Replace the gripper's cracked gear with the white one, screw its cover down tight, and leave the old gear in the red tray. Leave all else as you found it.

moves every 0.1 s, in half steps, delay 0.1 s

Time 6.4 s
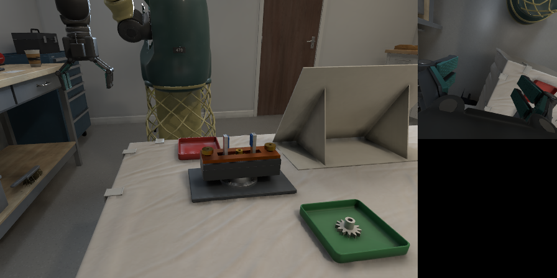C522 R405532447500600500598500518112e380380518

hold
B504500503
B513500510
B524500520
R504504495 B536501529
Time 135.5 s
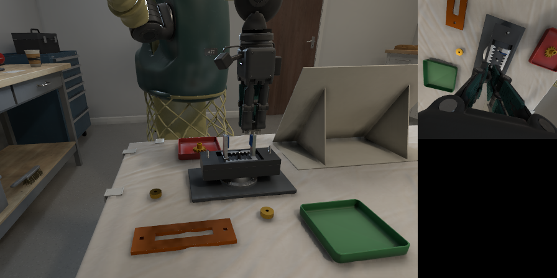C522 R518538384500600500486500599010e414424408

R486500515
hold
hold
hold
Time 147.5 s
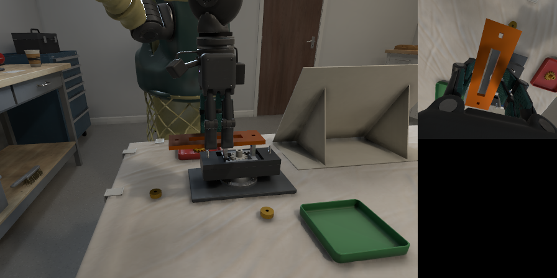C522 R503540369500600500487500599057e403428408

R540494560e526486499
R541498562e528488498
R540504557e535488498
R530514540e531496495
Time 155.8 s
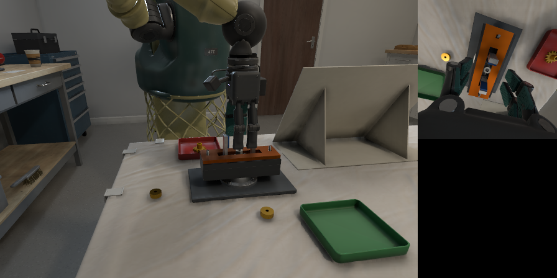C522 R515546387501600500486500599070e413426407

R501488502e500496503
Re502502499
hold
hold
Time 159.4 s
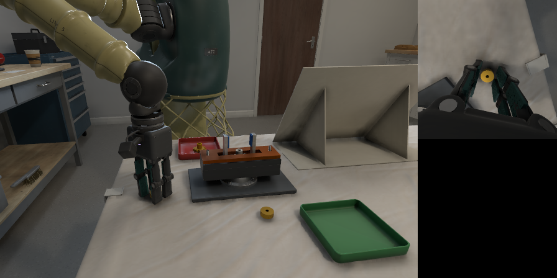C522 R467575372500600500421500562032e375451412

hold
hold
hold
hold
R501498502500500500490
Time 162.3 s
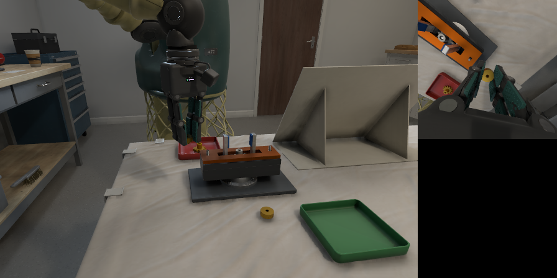C522 R486545381500600500416500446020e380439413

R531496513502464499500e522500490
R527498510500464500500e520500491
R523500508499464498500e519502492
R520506508499466498500e516504491
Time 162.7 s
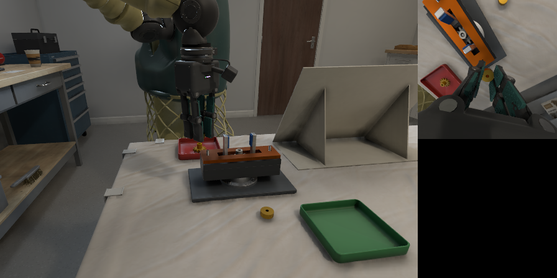C522 R493544383500600500435500424020e386439410

R517514507500464500500e515510490
R512524506500466500500
R505524504500480500500
R502516503
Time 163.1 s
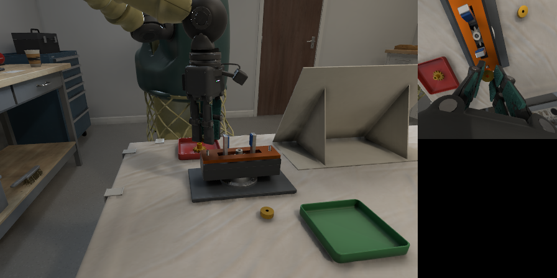C522 R496547385500600500457500410020e389440408

R501510502
R500506500
R500504500
hold
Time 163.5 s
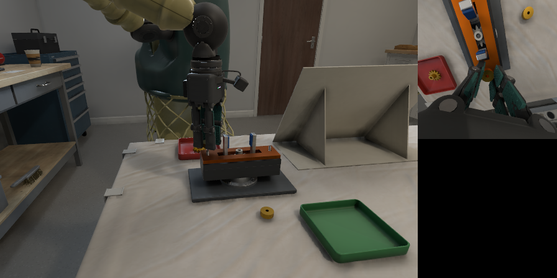C522 R496550385500600500459500409020e390441407

hold
hold
R500500500
R500502497
hold
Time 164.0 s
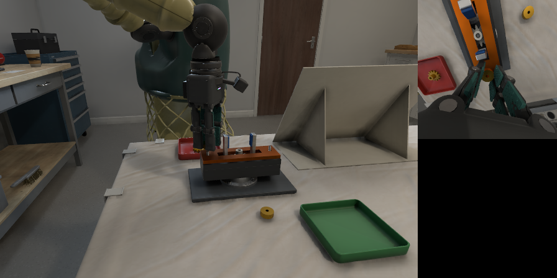C522 R496551385500600500459500409020e390441407

hold
hold
R501500502
R501502502
R501504502
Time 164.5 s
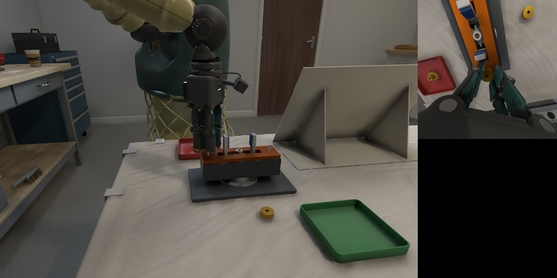C522 R497551385500600500459500409020e390441407

R503504500
R502504499
hold
R500502500
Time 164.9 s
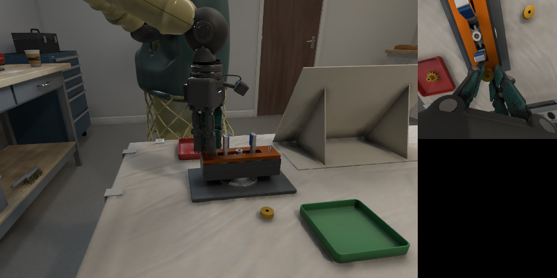C522 R497552385500600500459500409020e391442407

R501502502
hold
hold
hold
R500502500
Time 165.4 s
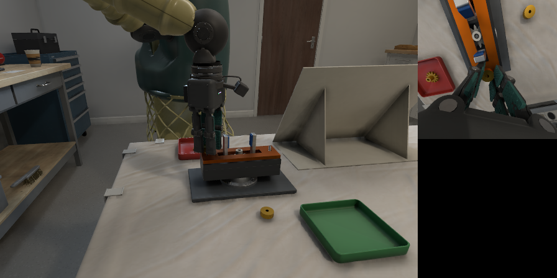C522 R497553385500600500459500409020e391442407

R498504501
R500504500
R500504500500502500500
R500504500500518500500
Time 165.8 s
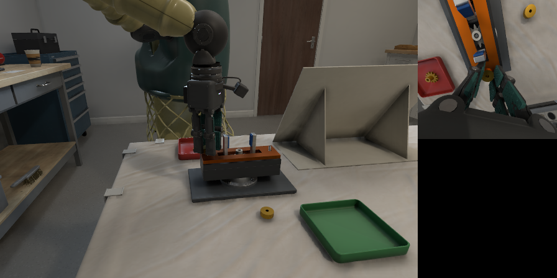C522 R497553385500600500459500409020e391442407

R500504500500538500500e500500500
R500504500500562500500
R500504500500580500500e507492500
R500504500500586500500
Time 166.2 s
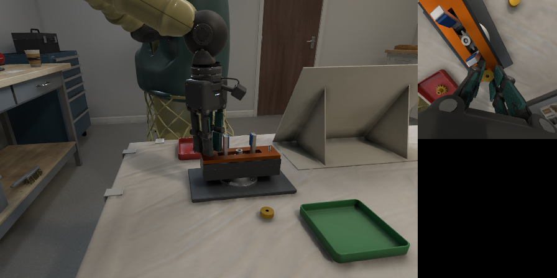C522 R497553385500600500424500435020e392441407

R500504500500588500500e508488501
R500504500500588500500e506492501
R500504500500588500500
R500504500500588500500e510488500
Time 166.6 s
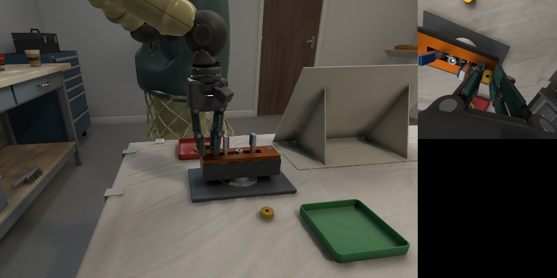C522 R497553385500600500401500488020e393439407

R500504500500588500500
R500504500500590500500e511488502
R500504500500590500500
R500504500500588500500e511486502
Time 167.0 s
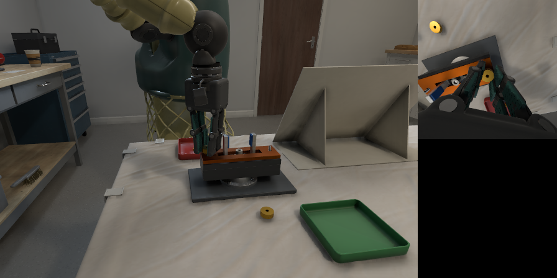C522 R497553385500600500415500552020e395435408

R500504500500588500500
R500504500500590500500e514484502
R500504500500590500500
R500504500500588500500e514482502
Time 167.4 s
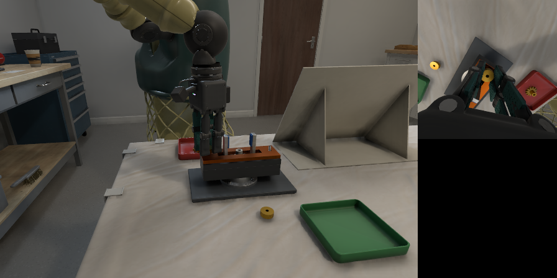C522 R497553385500600500466500594020e398432408

R500504500500588500500
R500504500500590500500e519480503
R500504500501590502500
R500504500500588500500e521478505
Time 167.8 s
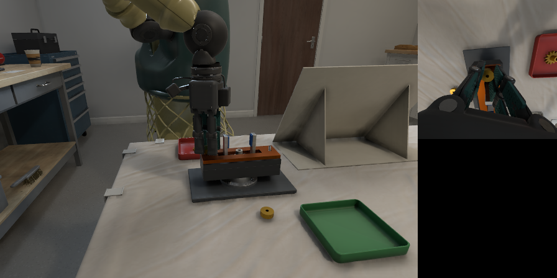C522 R497553385500600500532500595020e401427409

R500504500500588500500
R500504500500588500500e523476506
R500504500500588500500
R500504500500588500500e530472508
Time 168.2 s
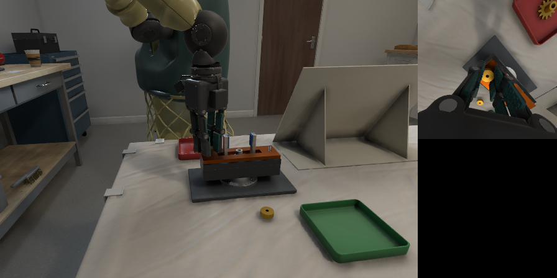C522 R497553385500600500588500547020e407420411

R500504500500590500500
R500504500500590500500e533472509
R500504500501588502500
R500504500500588500500e540468511
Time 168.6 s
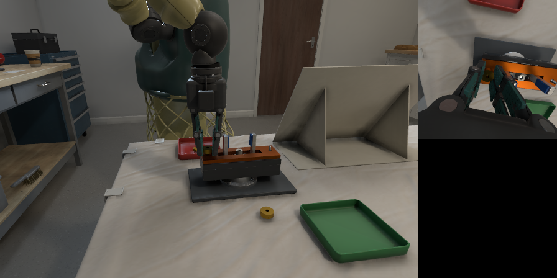C522 R497553385500600500600500490020e412415413

R498504501500588500500
R498504501500588500500e550466516
R500504500501590502500
R500504500501588502500e556468517
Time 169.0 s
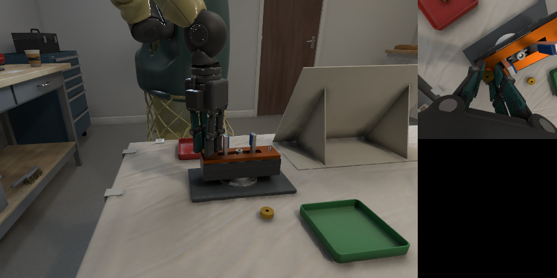C522 R497553385500600500566500425020e425405417

R500504500500588500500
R500504500498590501500e563468520
R500504500500590503500
R501504502501588502500
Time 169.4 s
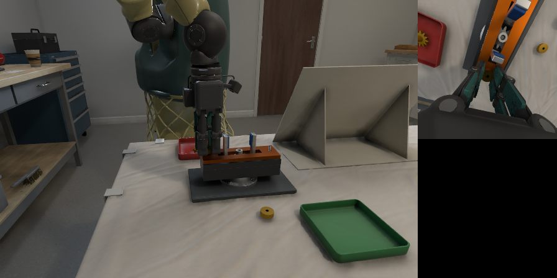C522 R497554385501600500504500400020e436399422

R501504502501584502500e604464540
R500504500501570502500e610468542
R500504500500552503500e589480533
R500502500500528503500
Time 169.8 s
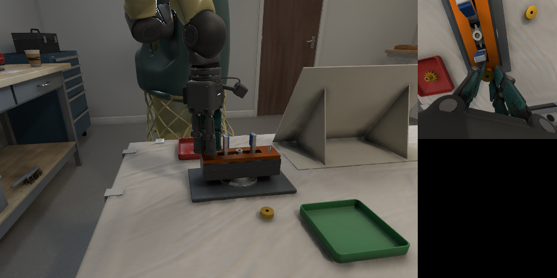C522 R497554385501600500457501410020e451393428

hold
hold
R500504500498500501515
R500504500498500501507
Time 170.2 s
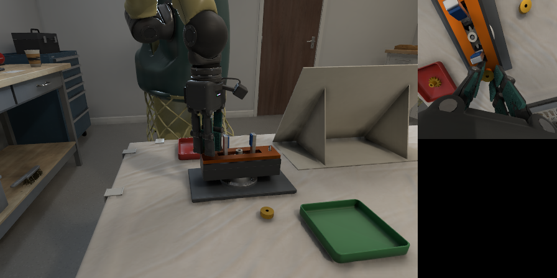C522 R497554385500600500450500413020e457392430

hold
hold
R501498502500496500500e504498502
R501498502500478500500e507498503
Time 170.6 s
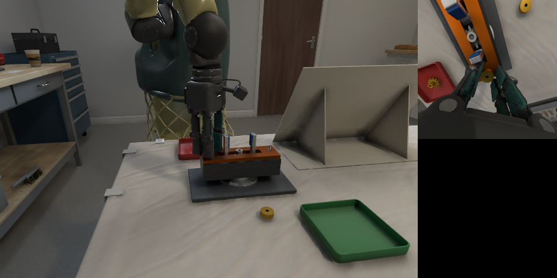C522 R497554385500600500451500413028e458392430

R501498502500456500500e507498503
R500500500500432500500e489502495
R498500501500414500500
R498500501500406500500
